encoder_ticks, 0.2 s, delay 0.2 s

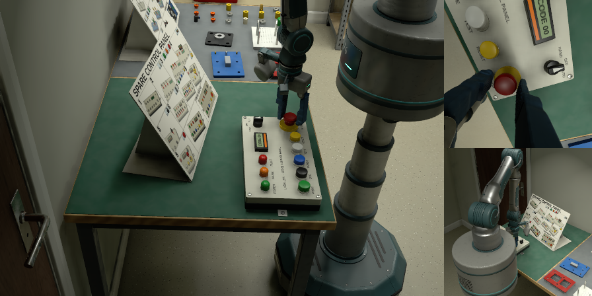R joints -16 59 131 0 -11 146, 360 93 77, 0 0 -100, 76 -65 0, 47. Torso joints 463. Base. Camera 691 1227 911, -10 -76 -64, -99 10 4
1869,2720,3542,2043,1927,3715,47,463,0,0,2048

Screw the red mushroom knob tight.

1842,2719,3523,2055,1951,3231,47,463,0,0,2048
